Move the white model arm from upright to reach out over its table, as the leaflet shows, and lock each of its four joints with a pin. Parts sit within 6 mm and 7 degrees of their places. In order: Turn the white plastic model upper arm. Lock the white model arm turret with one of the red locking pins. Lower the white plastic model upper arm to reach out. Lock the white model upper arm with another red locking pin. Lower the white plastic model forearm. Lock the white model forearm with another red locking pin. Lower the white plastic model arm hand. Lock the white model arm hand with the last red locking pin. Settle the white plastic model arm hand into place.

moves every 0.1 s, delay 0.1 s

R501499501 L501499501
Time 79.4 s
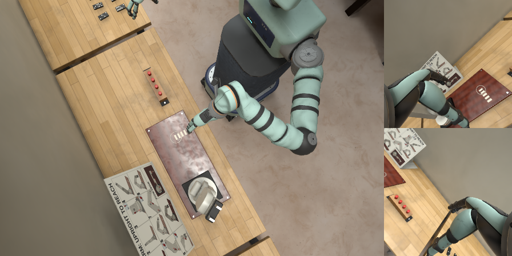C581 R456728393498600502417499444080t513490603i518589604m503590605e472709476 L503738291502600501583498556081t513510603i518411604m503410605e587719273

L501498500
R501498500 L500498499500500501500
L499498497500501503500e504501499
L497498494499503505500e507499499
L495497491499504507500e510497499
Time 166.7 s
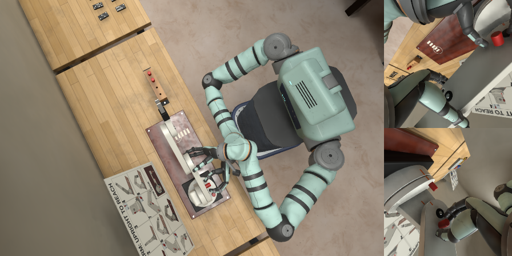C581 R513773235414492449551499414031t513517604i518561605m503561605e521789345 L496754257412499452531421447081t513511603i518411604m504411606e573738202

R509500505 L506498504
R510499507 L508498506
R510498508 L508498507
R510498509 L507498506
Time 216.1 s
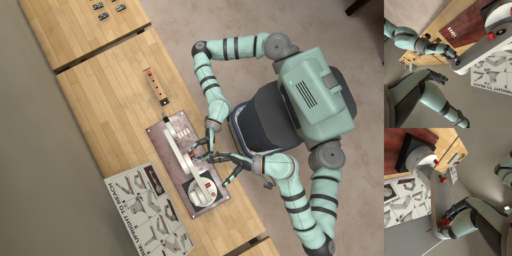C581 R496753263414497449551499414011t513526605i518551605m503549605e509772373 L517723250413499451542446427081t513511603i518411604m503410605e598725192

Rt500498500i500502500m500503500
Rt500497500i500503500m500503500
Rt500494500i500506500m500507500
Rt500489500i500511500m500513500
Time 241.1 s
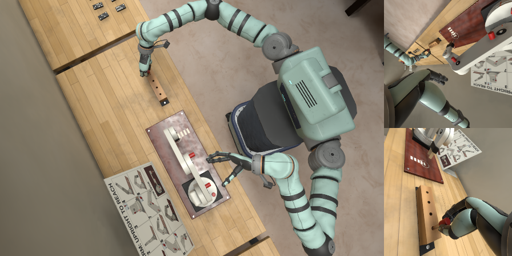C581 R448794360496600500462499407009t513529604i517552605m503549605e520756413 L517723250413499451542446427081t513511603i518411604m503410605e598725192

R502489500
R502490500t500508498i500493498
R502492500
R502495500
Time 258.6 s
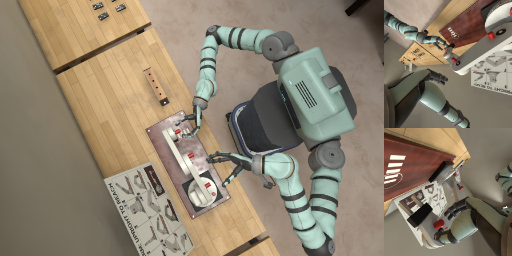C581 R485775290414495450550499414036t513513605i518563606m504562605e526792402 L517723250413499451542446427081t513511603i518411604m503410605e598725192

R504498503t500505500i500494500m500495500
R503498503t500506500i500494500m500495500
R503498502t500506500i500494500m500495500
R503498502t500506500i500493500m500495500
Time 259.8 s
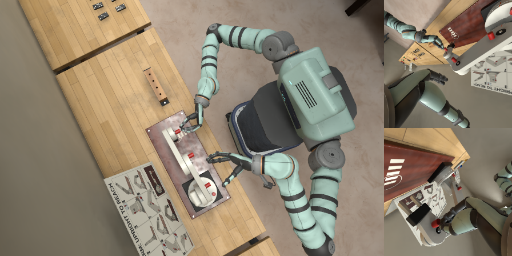C581 R487774292414495450550499414000t513533605i518543605m504544605e526791403 L517723250413499451542446427081t513511603i518411604m503410605e598725192

Rt501516493i499488495m500496498
Rt502518492i499487494m500495497
Rt501508497i498493497m500499499
Rt501501501i498499500m500501501
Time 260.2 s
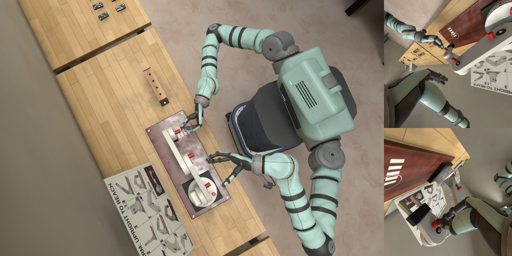C581 R487774292414495450550499414000t511538603i517540605m504542604e526792403 L517723250413499451542446427081t513511603i518411604m503410605e598725192

R500499499t502500500i501499500
hold
Ri501497499m500499500
R501498499
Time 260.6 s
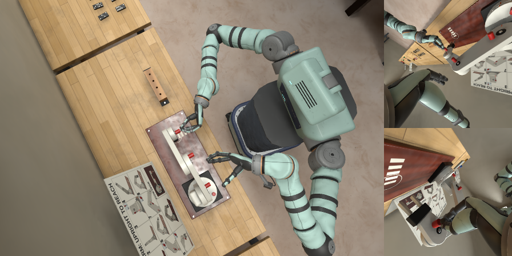C581 R486775291414495450550499414000t511536603i518542605m504544605e526792403 L517723250413499451542446427081t513511603i518411604m503410605e598725192

R500498498i500498499
R499498499
R499499500
R499499500
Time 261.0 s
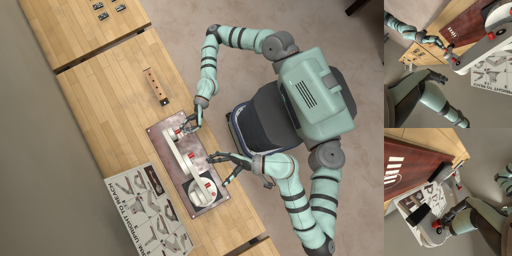C581 R486774291414495450551499414000t511535603i518542605m504543605e526791402 L517723250413499451542446427081t513511603i518411604m503410605e598725192

R499499499
hold
R500498500
hold
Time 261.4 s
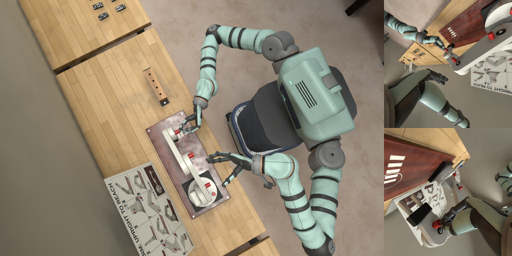C581 R485775290414495450551499414000t511535603i518542605m504543605e525791402 L517723250413498451542446427081t513511603i518411604m503410605e598725192

hold
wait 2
R502499501t501501500i500499500
R504499501t501492501i501508502m500509501
R504498501t500475502i501525503m500520502
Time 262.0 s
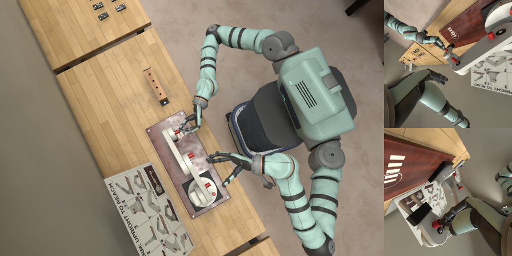C581 R486775290414495450550499414000t511535603i518543606m504543605e526792402 L517723250413499451542446427081t513511603i518411604m503410605e598725192

R504498501t501465501i500532501m500534501
R503498502t500471500i500534499
R503498501i499520497m500517498
R502499500t501494499i499510497
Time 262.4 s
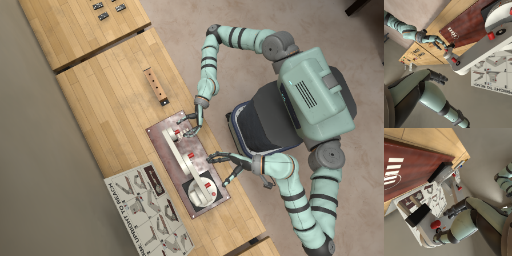C581 R487774291414495450550499414060t512503605i519574608m504576607e526792403 L517723250413499451542446427081t513511603i518411604m503410605e598725192

R501500500i499504498
R501501500i500504498m500501500
Rt500499500i500504498
R500500500i500504498
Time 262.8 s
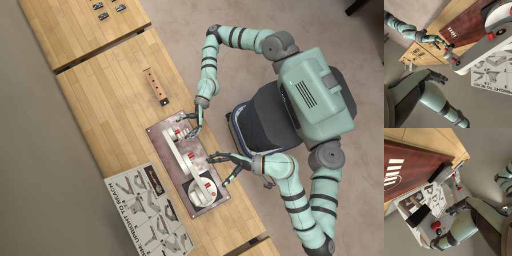C581 R487775291414495450551499414066t513500604i518577608m504579605e526792402 L517723250413499451542446427081t513511603i518411604m503410605e598725192

R499501500i500503498
R498501499i500503498
R498500499i500503498
R498500499i500504498
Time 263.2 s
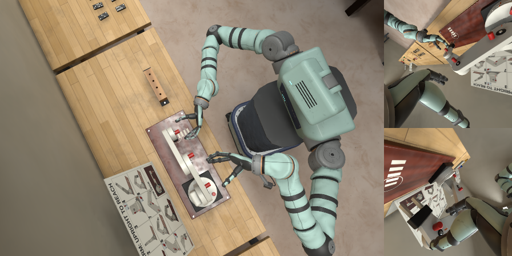C581 R486776290414495450550499414067t513499605i517576608m504580605e526793402 L517723250413499451542446427081t513511603i518411604m503410605e598725192

R498500498i500504498
R497500498i500504498
R497501498i500504498
R497501498i501504498
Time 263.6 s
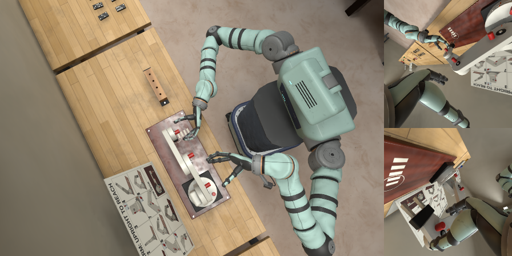C581 R484777289414495450551499414067t513499605i517577608m504580605e526793401 L517723250413499451542446427081t513511603i518411604m503410605e598725192

R497500497i501504498
R496499497i501503498
R496499498i500503498
R495499498i500503498
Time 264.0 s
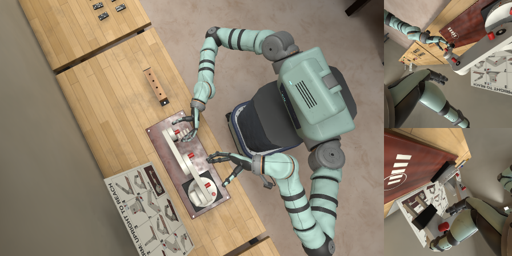C581 R482778288414495450551499414067t513499605i518577608m504580605e525792400 L517723250413499451542446427081t513511603i518411604m503410605e598725192

R494499497i500504498
R494499497i500504498
R495498497i500504498
R495498497i500504498
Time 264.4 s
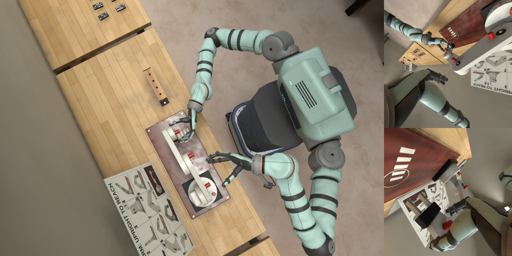C581 R479778287414495450551499414067t513499605i518577608m504580605e523791398 L517723250413499451542446427081t513511603i518411604m503410605e598725192

R496498498i500504498
R497498499i500504498
R498498499i500503498
Ri500503498
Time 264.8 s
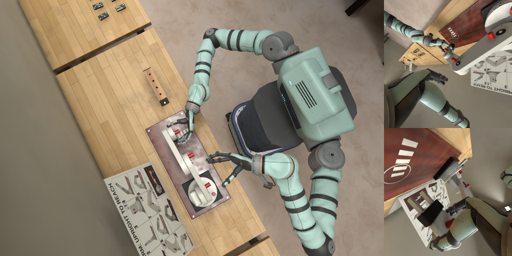C581 R477778285414495450550499414067t513499605i517577607m504580605e522790397 L517723250413499451542446427081t513511603i518411604m503410605e598725192

Ri500503498
Ri501504498
Ri501504498
Rt500503500i500508498m500498500
Rt500508500i500502498m500492500
Rt500512500i500498498m500488500
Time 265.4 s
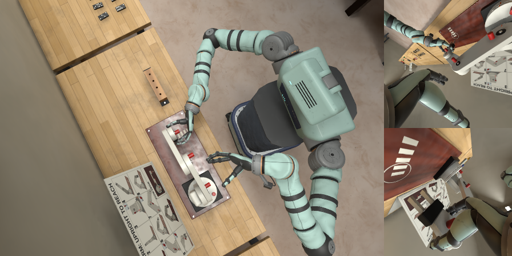C581 R477778285414495450550499414061t513503605i517579607m504575605e522790397 L517723250413499451542446427081t513511603i518411604m503410605e598725192

Rt500511500m500488500
Rt500511500i500493499m500488500
Rt500501500i500490500m500500499
Rt500497500i500489500m500501499
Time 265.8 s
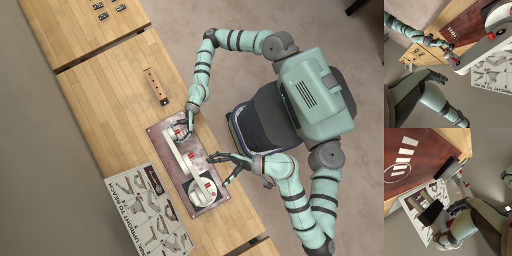C581 R477778285414495450551499414047t513509605i518571606m504568606e522790397 L517723250413499451542446427081t513511603i518411604m503410605e598725192

Rt500500499i500499500m500498499
Rt500507500i500501500m500495500
Rt500514498i500497499m500493499
Rt501517498i500493499m500492499
hold
Rt501517497i500492499m500489498
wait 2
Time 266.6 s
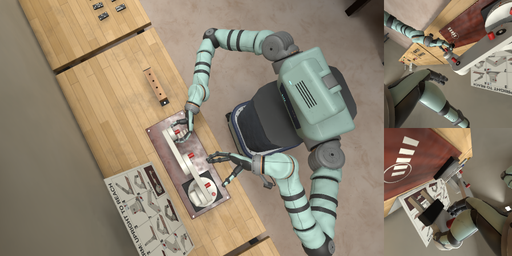C581 R477778285414495450551499414043t513511604i518566605m504568605e522790397 L517723250413499451542446427081t513511603i518411604m503410605e598725192

hold
R502498501
R503498501
R503499501
R503499501
hold
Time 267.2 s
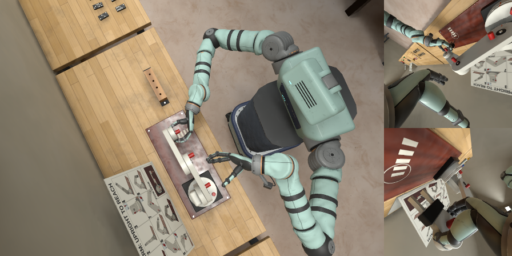C581 R477778286414495450550499414043t513511604i518566605m504568605e523791397 L517723250413499451542446427081t513511603i518411604m503410605e598725192

R502499501
R503499502
hold
hold
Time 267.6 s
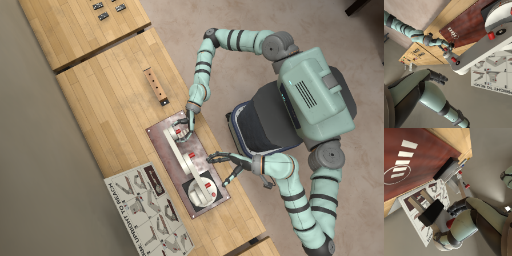C581 R478778286414495450550499414043t513511604i518566605m503568606e523791398 L517723250413499451542446427081t513511603i518411604m503410605e598725192

hold
hold
hold
R501500501
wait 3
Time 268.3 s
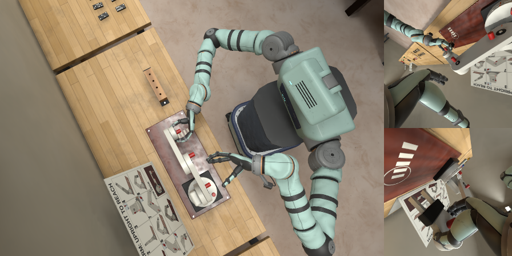C581 R478778286414495450550499414047t513509604i518568605m503570606e523791398 L517723250413499451542446427081t513511603i518411604m503410605e598725192

Rt500509499i500496500m500494499
Rt500499500i500499500m500499500
Ri500501500m500501500
Rt500499500i500502500m500502500
Rt500498500i500502500m500502500
Rt500497500i500503500m500503500
Rt500492500i500508500m500507500
Rt500488500i500513500m500512499
Rt500485499i500514500m500515499
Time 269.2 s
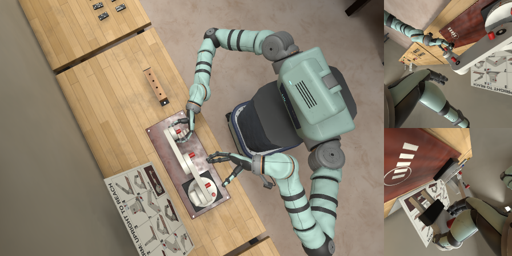C581 R478778286414495450550499414057t513504604i518574605m503575606e523791398 L517723250413499451542446427081t513511603i518411604m503410605e598725192

Rt500487499i500510500m500513500
Ri500507499
Ri500504499m500503500
hold
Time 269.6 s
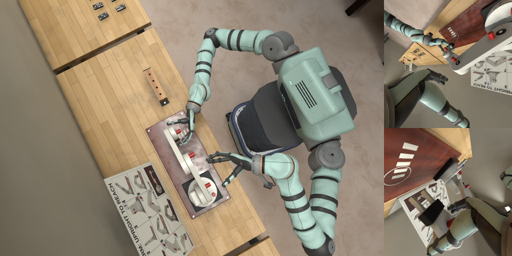C581 R478778286414495450550499414080t513490603i518588604m503590606e523791398 L517723250413499451542446427081t513511603i518411604m503410605e598725192

hold
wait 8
R503498501
R506498502
R509498504
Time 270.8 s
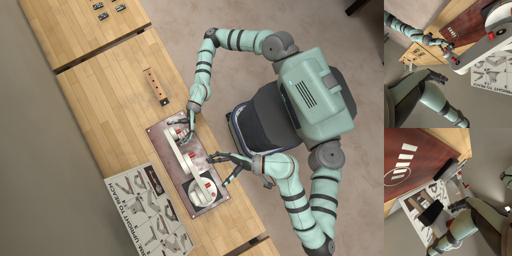C581 R479778286414495450550499414080t513489603i518589604m503590605e524791398 L517723250413499451542446427081t513511603i518411604m503410605e598725192

R510497505
R511497506
R513498507
R514498508
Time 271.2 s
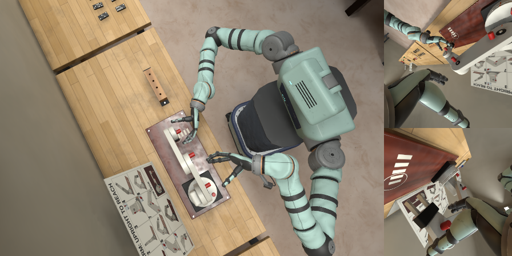C581 R484778289414495450550499414080t513489603i518589604m503590605e526793401 L517723250413499451542446427081t513511603i518411604m503410605e598725192

R514498509
R514497509500500500500
R514497509
R513497510
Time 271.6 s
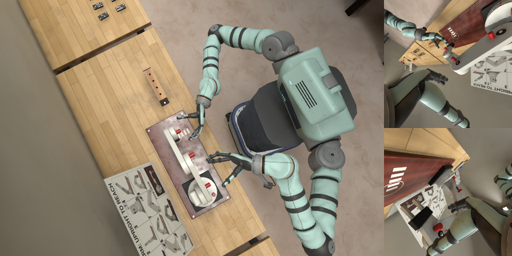C581 R490777293414496450550499414080t513489603i518589604m503590605e529794405 L517723250413498451542446427081t513511603i518411604m503410605e598725192

R513497512
R512497513e509502511
R511497514e509501512
R510497514e509498513
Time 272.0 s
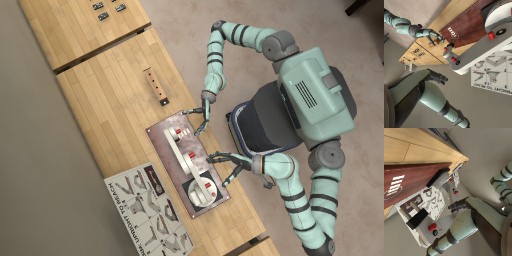C581 R495777299414496450551499414080t513489603i518589604m503590605e533794410 L517723250413499451542446427081t513511603i518411604m503410605e598725192

R509497513e508497512
R508497512e507497511
R507497511e506497510
R506497509e505496509
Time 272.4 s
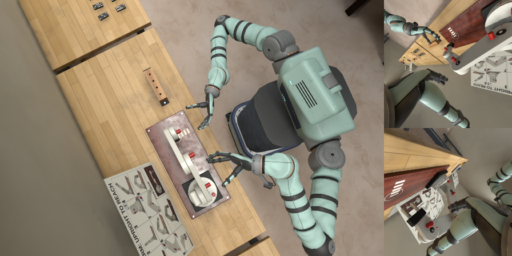C581 R498776304414496450550499414080t513489603i518589604m503590605e537793416 L517723250413499451542446427081t513511603i518411604m503410605e598725192

R505497507e505497506
R503498505e503499504
Re501500501
hold
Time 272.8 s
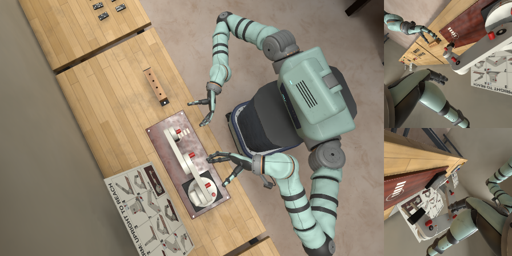C581 R499776306414496450550499414080t513489603i518589604m503590605e538792418 L517723250413498451542446427081t513511603i518411604m503410605e598725192

hold
hold
hold
hold
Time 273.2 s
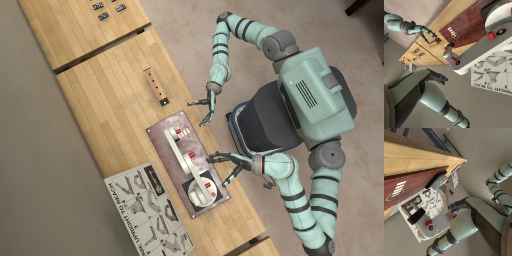C581 R499776306414496450550499414080t513489603i518589604m503590605e538792418 L517723250413499451542446427081t513511603i518411604m503410605e598725192

hold
hold
hold
hold
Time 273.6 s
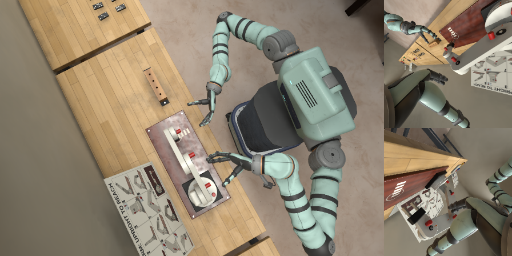C581 R499776306414496450550499414080t513489603i518589604m503590605e538792418 L517723250413499451542446427081t513511603i518411604m503410605e598725192

done
